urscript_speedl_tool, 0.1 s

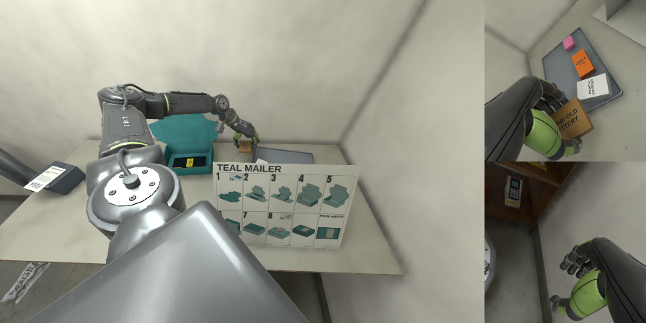R 288 838 -263, 0 100 0, 61 0 79, 42, tips 15 18 124, 21 75 125, 4 75 125, -13 76 122, -27 78 109. L 14 513 542, 0 100 5, -100 -1 8, 50, tips 16 -14 124, 21 -79 125, 4 -79 125, -13 -78 121, -28 -90 109. Base. Head 49 49. Camera 1439, 0 75 66, 100 0 0

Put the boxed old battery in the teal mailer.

speedl(in_tool([0.003, -0.003, -0.002, 0.00, 0.00, 0.00]), a=5) # right
rq_move(143) # right
set_thumb([0.000, 0.000, 0.000]) # right
set_index([0.000, 0.000, 0.000]) # right
set_middle([0.000, 0.000, 0.000]) # right
set_ring([0.000, 0.000, 0.000]) # right
set_little([0.000, 0.000, 0.000]) # right
speedl(in_tool([0.074, 0.191, -0.030, 0.01, -0.02, -0.16]), a=5) # left
rq_move(161) # left
set_thumb([0.000, 0.000, 0.000]) # left
set_index([0.000, 0.000, 0.000]) # left
set_middle([0.000, 0.000, 0.000]) # left
set_ring([0.000, 0.000, 0.000]) # left
set_little([0.000, 0.000, 0.000]) # left
set_base([0.000, 0.000, 0.00])
set_head([0.00, 0.00])
